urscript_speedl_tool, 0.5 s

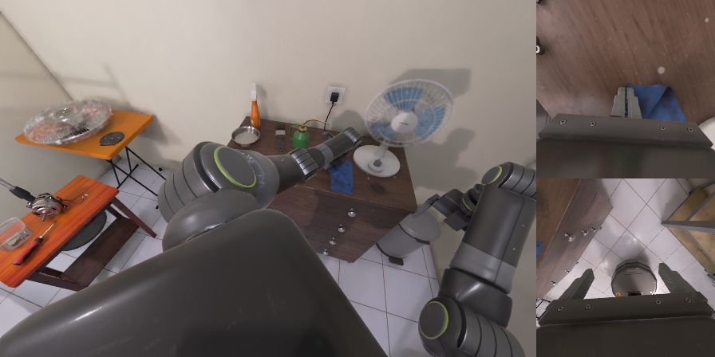R 456 489 218, 0 100 0, 48 0 -88, 110. L 274 653 614, -15 97 22, 76 -3 65, 2. Camera 1468, 0 77 64, 100 0 0

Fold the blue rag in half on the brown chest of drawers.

speedl(in_tool([0.001, -0.001, 0.000, 0.00, 0.00, 0.00]), a=5) # right
rq_move(0) # right
speedl(in_tool([0.000, 0.038, -0.066, -0.18, 0.08, 0.32]), a=5) # left
rq_move(255) # left
